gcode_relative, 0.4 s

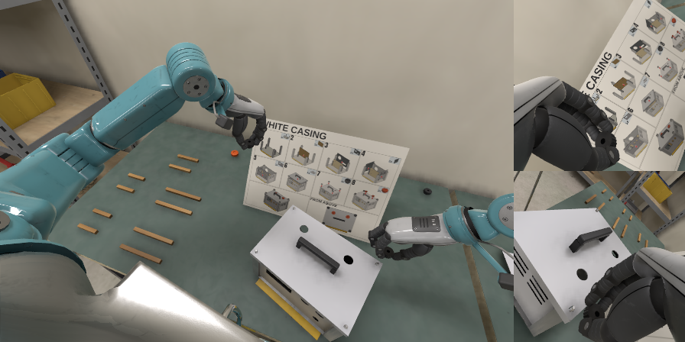R 410 -118 1031, 0 0 -100, -10 99 0, 16, tips 15 31 124, 23 60 125, 6 64 125. L 462 253 1155, 0 0 -100, -94 34 0, 16, tips 15 -32 124, 24 -62 125, 6 -64 124. Base. Head 28 48. Camera 97 37 1515, 59 32 -74, 47 -88 0

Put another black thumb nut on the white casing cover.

T1 G91 G1 X-3.0 Y2.0 Z0.0 A0.1 B-0.2 C15.8 S0.5
T1 M100 (thumb) 0.0 -1.1 0.5
T2 G91 G1 X-3.5 Y-28.4 Z-24.2 A0.0 B0.0 C5.2 S0.7
T2 M100 (thumb) 1.0 -0.9 -0.9
